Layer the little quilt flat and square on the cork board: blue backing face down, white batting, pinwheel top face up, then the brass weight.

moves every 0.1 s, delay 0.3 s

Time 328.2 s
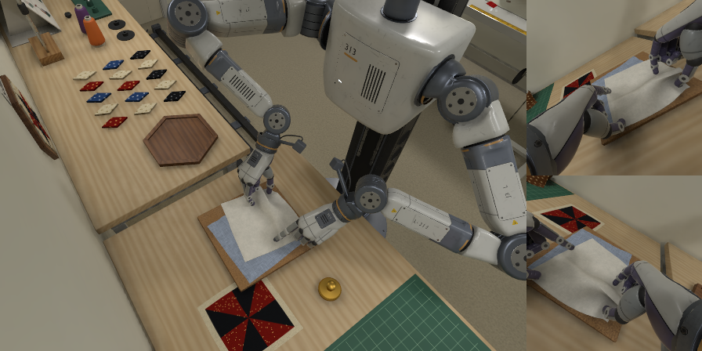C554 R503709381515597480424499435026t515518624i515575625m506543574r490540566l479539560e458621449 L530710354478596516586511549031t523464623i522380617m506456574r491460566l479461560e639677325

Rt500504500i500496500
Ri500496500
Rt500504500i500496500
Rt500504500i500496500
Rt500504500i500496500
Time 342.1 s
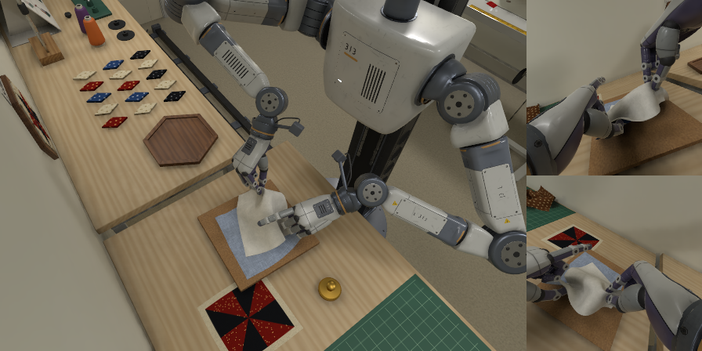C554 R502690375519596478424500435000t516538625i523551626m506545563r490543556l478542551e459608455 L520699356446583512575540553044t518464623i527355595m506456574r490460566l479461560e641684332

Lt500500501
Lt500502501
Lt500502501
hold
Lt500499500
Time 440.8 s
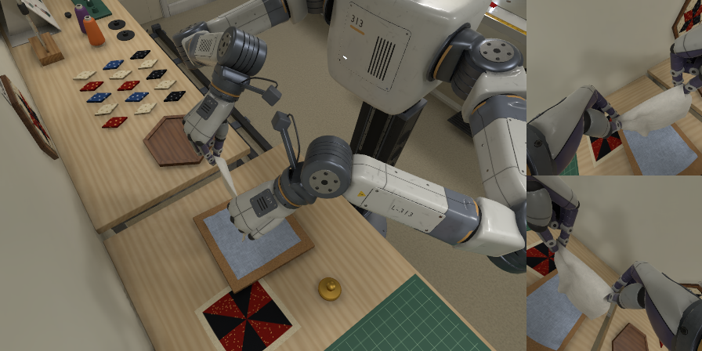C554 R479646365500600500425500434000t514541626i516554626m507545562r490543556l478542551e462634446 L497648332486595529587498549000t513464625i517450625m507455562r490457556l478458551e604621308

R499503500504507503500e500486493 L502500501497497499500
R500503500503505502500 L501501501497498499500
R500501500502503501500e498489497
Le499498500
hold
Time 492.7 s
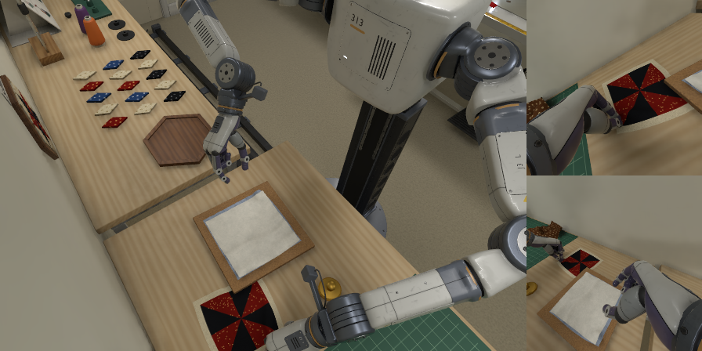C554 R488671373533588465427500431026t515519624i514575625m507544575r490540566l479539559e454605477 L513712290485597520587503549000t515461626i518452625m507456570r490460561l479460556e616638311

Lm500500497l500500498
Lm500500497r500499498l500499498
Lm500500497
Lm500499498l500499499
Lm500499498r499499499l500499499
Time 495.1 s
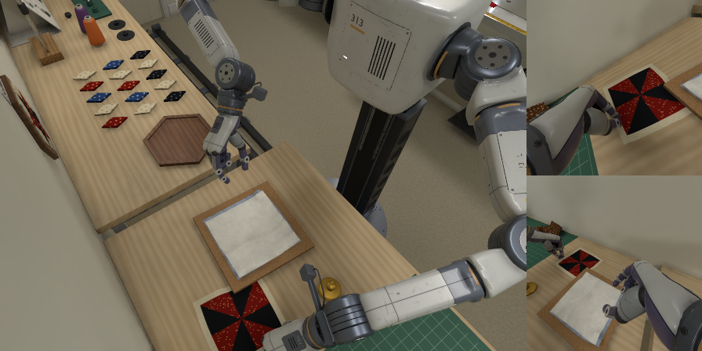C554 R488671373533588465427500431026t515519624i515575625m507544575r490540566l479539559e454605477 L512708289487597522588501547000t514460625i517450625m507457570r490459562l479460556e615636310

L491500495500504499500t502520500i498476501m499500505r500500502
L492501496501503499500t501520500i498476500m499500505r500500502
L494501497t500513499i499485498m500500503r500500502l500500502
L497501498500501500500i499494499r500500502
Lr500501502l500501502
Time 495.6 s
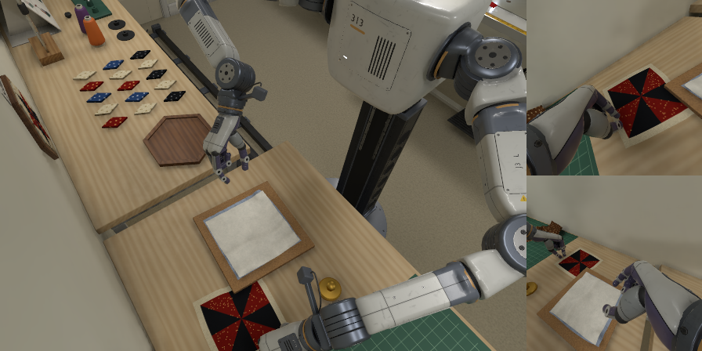C554 R488671373533588465427500431026t515519624i515575625m507544575r490540566l479539559e454605477 L510708288490597522590500543013t515473625i516435627m506456572r490459563l479460557e611637311

L501500500
hold
hold
hold
hold
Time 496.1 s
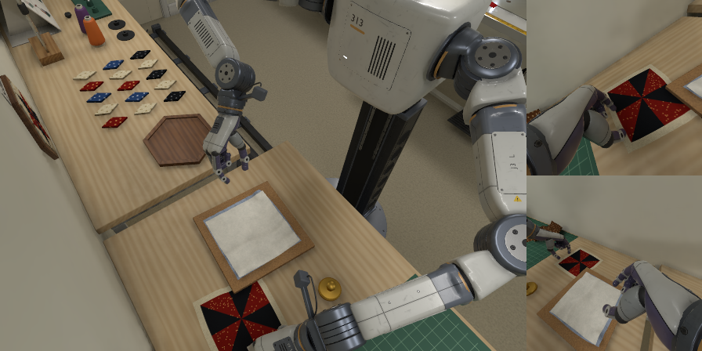C554 R488671373533588465427500431026t515519624i515575625m507544575r490540566l479539559e454605477 L508708287490597523591500542026t515481624i515425626m506456574r490460566l478461560e610638311

hold
L503500502
L507501505
L511504507
L512507507e510497499
L509510506500500499500
L506511503
L502510502
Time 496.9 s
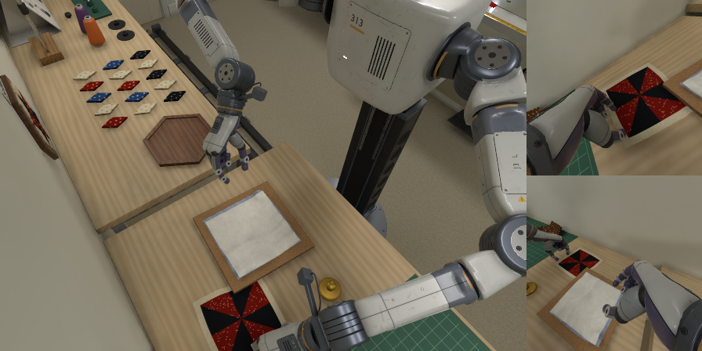C554 R488671373533588465427500431026t515519624i515575625m507544575r490540566l479539559e454605477 L511709289490597523591499542026t515482624i515425626m506456574r490460566l478461560e614637311

L501507500
L500505501501500500500
Li500499500
hold
hold
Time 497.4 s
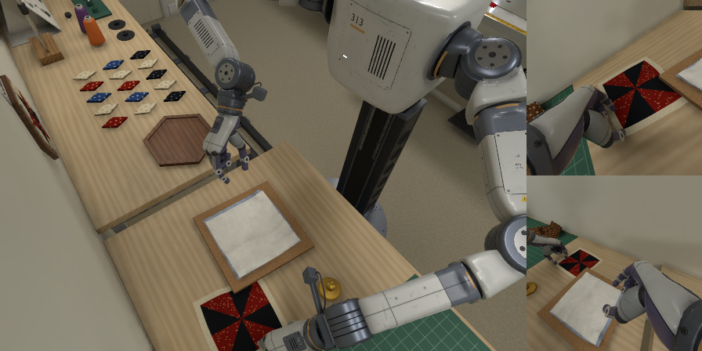C554 R488671373533588465427500431026t515519624i515575625m507544575r490540566l479539559e454605477 L513713290490597522591499542025t515482624i515426625m506456574r490460566l478461560e614638311

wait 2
Lt500488500i500510500
Lt500495500i501505500m500500499
Lt500490498i501511498m500500497r500500498l501500498
Lt501486496i502515496r500500497
Lm500500497r500500497l501500497
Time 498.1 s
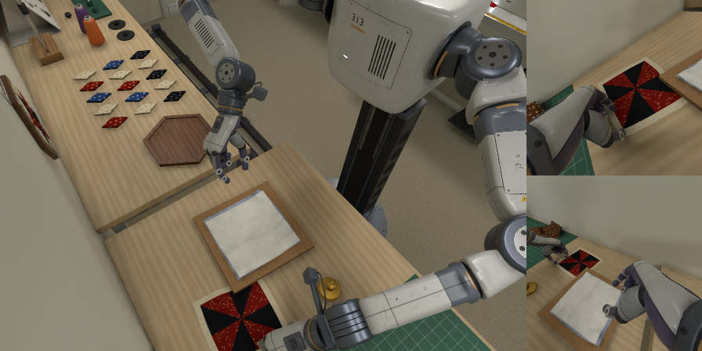C554 R488671373533588465427500431026t515519624i514575625m507544575r490540566l479539559e454605477 L513713290490597523591500542017t515475624i515430626m506456574r490460566l478461560e614638311

Lm500500497r500500497
Lt500495500i500504500m500500497r500500497l500500498
L500501499m500500497r500500497l500500498
Lt499496500i500503500m500500497r500500497l500500498
L500501499t499496499i500504499m500500497r500499497l500499498
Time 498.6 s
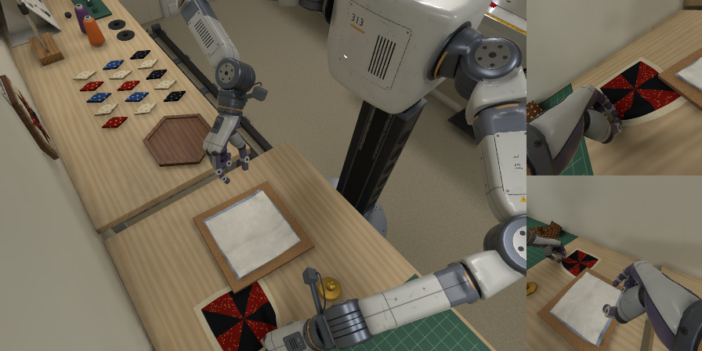C554 R488671373533588465427500431026t515519624i515575625m507544575r490540566l479539559e454605477 L513714290491597523591499542000t517462621i517445622m507456569r490460561l479461556e614638311

Lt499498500i500501500m500500497l500499498
Lt499501501i500499501l500499498
Lt499502501i500498501m500499499r499499499l500499499
Lt499503501i500497501m500499501r499499500
Li499497501m500500503r500499502l500500502
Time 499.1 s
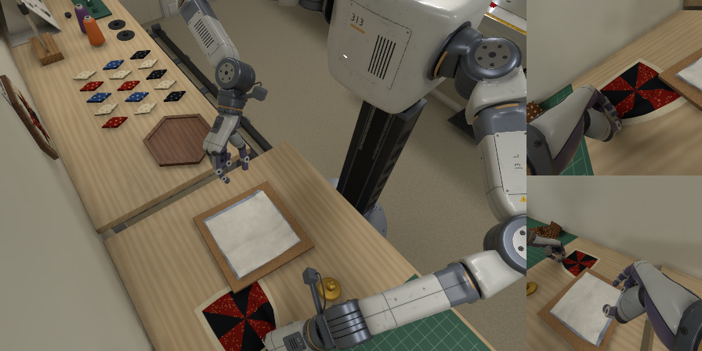C554 R488671373533588465427500431026t515519624i514575625m507544575r490540566l479539559e454605477 L513713290491597523591499542000t517461622i517446623m507456565r490459558l479460553e614638311

Lt499504501i499497501m500501504r500500503l500501503
Li499497501m500501504r500501504
Lt499505502i499496502m500500504r500501504l501501503
Ll501501503
Lm499500503r500500502
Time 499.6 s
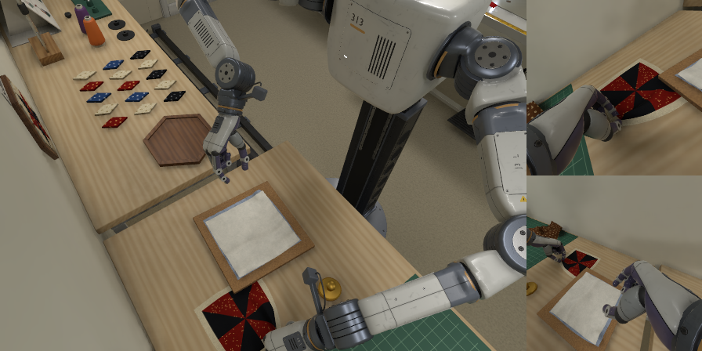C554 R488671373533588465427500431026t515519624i515575625m507544575r490540566l479539559e454605477 L513713290490597523591499542000t516463623i516444624m507457568r490459560l478460555e614638311

Lt499502501i500498501r500500502
hold
hold
hold
Lt499501500i499499500l500500501
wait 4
Lt499500500
Lt500496499i501504499
Lt500491497i501508497m500500498r500500497l500500498
Lt500487496i502512496m500500497
Lm500500497r500500497l501499497
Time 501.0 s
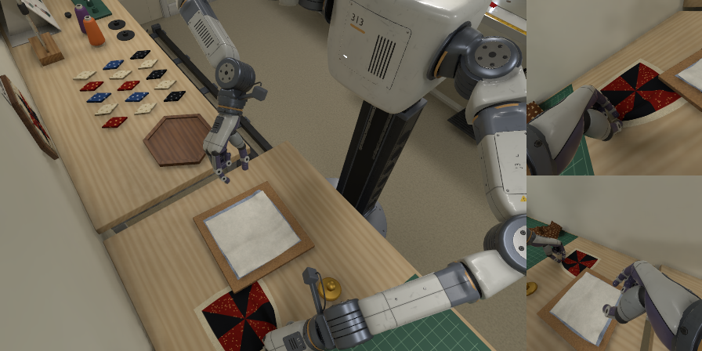C554 R488671373533588465427500431026t515519624i515575625m507544575r490540566l479539559e454605477 L513713290490597523591499542000t516464624i516443625m506457572r490459565l479461559e614638311

Lm500500497r500500497
Lm500500497l501499498
Li502510496m500500497r500500497l500500498
Lt501488496m500500497l500500498
Lt500488496m500500497r500499497l500500498
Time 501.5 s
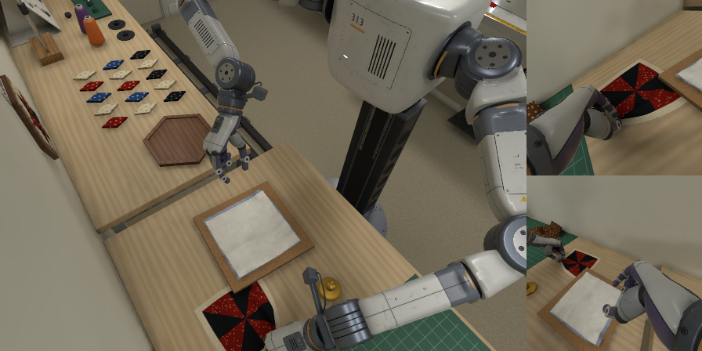C554 R488671373533588465427500431026t515519624i515575625m507544575r490540566l479539559e454605477 L513713290491597523591499542000t516462623i517447624m506456569r490459561l479460555e614638311

Lm500500497l500499498
L500502500m500499498
L499501500r500499499l500499499
L499499500m500499499
L499497500r499499499
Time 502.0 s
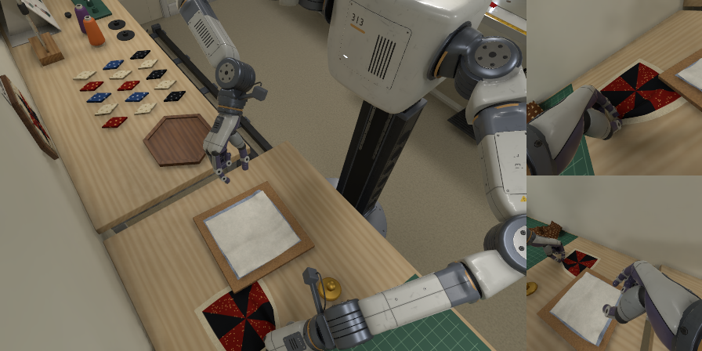C554 R488671373533588465427500431026t515519624i514575625m507544575r490540566l479539559e454605477 L514713290491597523591499542000t516461623i517447624m506455563r490459557l478459552e614638311

L499495501t500489496i501509496r499499499
L499492501t499494498i500505498
L499490502t499496499i500502499r500499500
L499489502m500501501r500500501l500500501
L498488502m500501502
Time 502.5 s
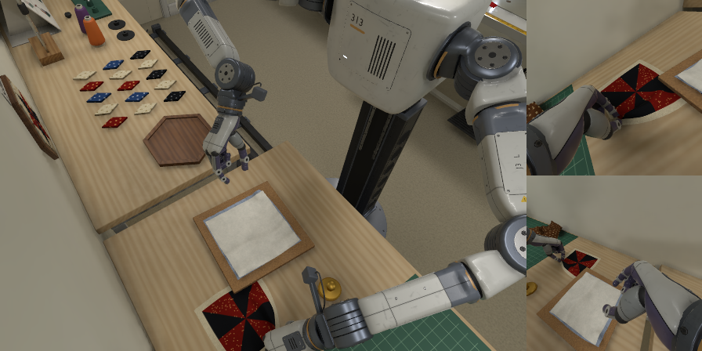C554 R488671373533588465427500431026t515519624i515575625m507544575r490540566l479539559e454605477 L513711291491597523591498542000t516461623i517446624m506455563r490457556l478458551e614637311

L498487502t500497499r500500501
L498490502r500500501
hold
hold
L500500500
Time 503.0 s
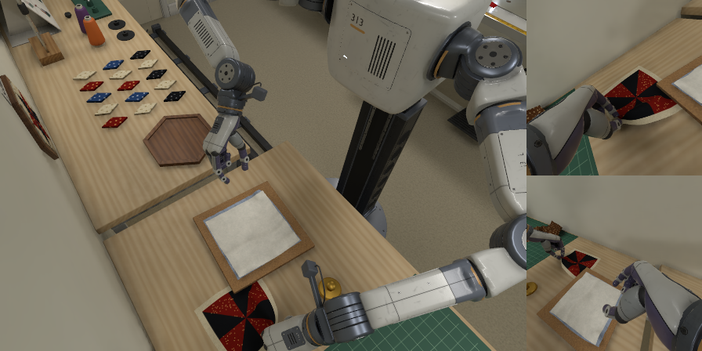C554 R488671373533588465427500431026t515519624i515575625m507544575r490540566l479539559e454605477 L512706292491597523591499542000t516461623i516446624m506456565r490457557l478458552e615635310

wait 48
L499497501
L498494502
L497489504
L497487506500499500500
L497485506
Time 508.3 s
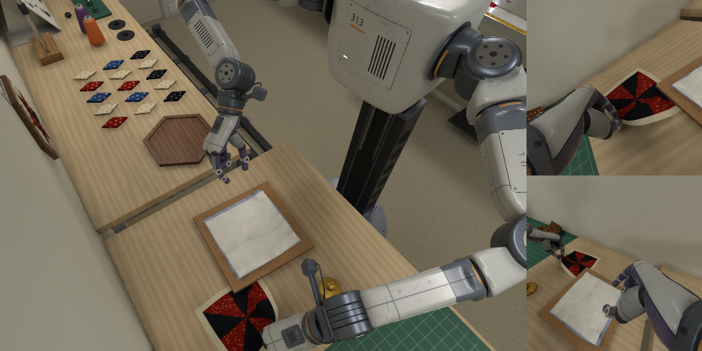C554 R488671373533588465427500431026t515519624i515575625m507544575r490540566l479539559e454605477 L512705292491597523591499542000t516461623i516446624m506456565r490457558l478458552e615634310

L496487507500499500500
L495487506
L495488507500499500500
L495489507
L495490509500499500500
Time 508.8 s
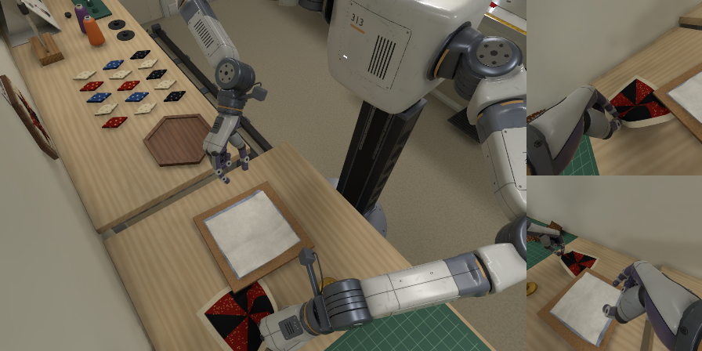C554 R488671373533588465427500431026t515519624i514575625m507544575r490540566l479539559e454605477 L510698295490597523590499543000t516461623i516446624m506456565r490457558l478458552e616632309

L493489510500499500500
L493489510500498500500e496493498
L493489509
L493489508
R500500500 L493488509500499500500
